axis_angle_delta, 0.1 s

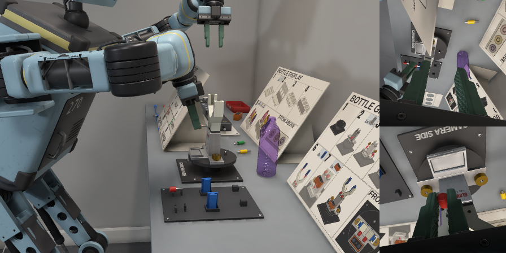R 467 -58 153, 30 7 -95, -21 98 0, 13. L 501 212 364, 7 -37 -93, 98 19 0, 33. Base. Camera 527 -1025 425, -8 96 -28, 100 9 3

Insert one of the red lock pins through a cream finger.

right position: 0.3 0.1 0.0; rotation: -0.34 -0.93 -0.11 0.4; gripper: 0.9
left position: 0.0 0.0 0.0
base: 0.0 0.0 0.0
